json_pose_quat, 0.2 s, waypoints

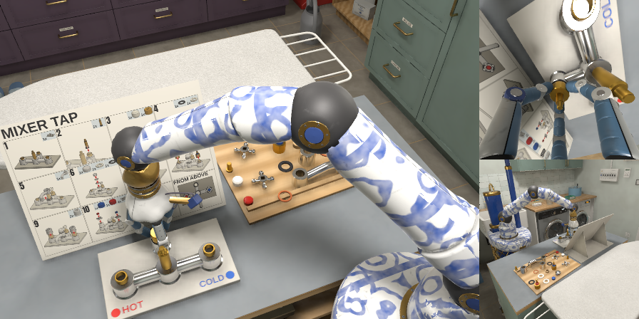R 437 427 70, 0 0 -100, -56 83 0, 25, tips 0 -20 146, 19 10 146, -18 11 146. Base. Camera -121 432 853, 64 -22 -73, -35 -94 -3
{"arm": {"position": [0.437, 0.427, 0.070], "rotation": [0.002, -0.292, 0.957, -0.001], "gripper": 0.025, "thumb": [0.000, -0.020, 0.146], "index": [0.019, 0.010, 0.146], "middle": [-0.018, 0.011, 0.146]}, "base": [0.000, 0.000, 0.000]}

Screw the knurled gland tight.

{"arm": {"position": [0.437, 0.427, 0.071], "rotation": [0.001, -0.051, 0.999, -0.001], "gripper": 0.010, "thumb": [0.000, 0.001, 0.135], "index": [-0.009, -0.004, 0.129], "middle": [0.009, -0.006, 0.129]}}
